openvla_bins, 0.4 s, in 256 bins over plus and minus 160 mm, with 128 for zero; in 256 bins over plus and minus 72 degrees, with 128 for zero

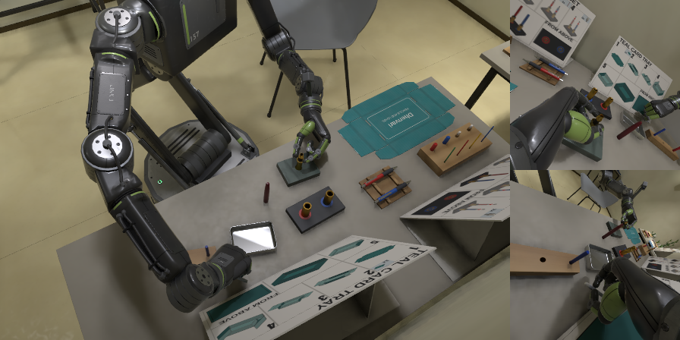R -55 241 878, 13 60 79, 44 -75 50, 0, tips 18 36 106, 19 54 108, 7 45 64, -10 42 58, -22 41 52. L 126 -36 1019, -57 80 -16, -80 -51 31, 7, tips 15 -31 124, 15 -62 126, 6 -44 74, -10 -40 66, -21 -39 59. Base. Camera 1640, 3 -54 -84

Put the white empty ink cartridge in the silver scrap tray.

130 122 127 128 127 126 1 128 128 128 128 128 128 128 128 128 128 128 128 128 128 128 128 128 128 128 128 128 18 128 128 128 128 128 128 128 128 128 128 128 128 128 128 128 128 128 128
